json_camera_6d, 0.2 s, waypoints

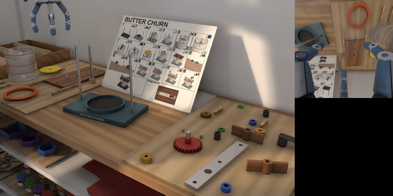R -339 -248 1164, 2 93 36, -31 -33 89, 110, tips 0 -63 147, 55 32 147, -55 32 147. Base. Camera 475, -1 -92 -39
{"arm": {"position": [-0.339, -0.248, 1.164], "rotation": [-0.951, 0.131, -0.280, -0.309, -0.331, 0.892], "gripper": 0.110, "thumb": [0.000, -0.063, 0.147], "index": [0.055, 0.032, 0.147], "middle": [-0.055, 0.032, 0.147]}, "base": [0.000, 0.000, 0.000]}

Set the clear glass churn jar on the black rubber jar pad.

{"arm": {"position": [-0.376, -0.257, 1.188], "rotation": [-0.930, 0.152, -0.334, -0.367, -0.340, 0.866], "gripper": 0.116, "thumb": [0.000, -0.064, 0.146], "index": [0.056, 0.033, 0.146], "middle": [-0.056, 0.033, 0.146]}, "base": [0.000, 0.000, 0.000]}
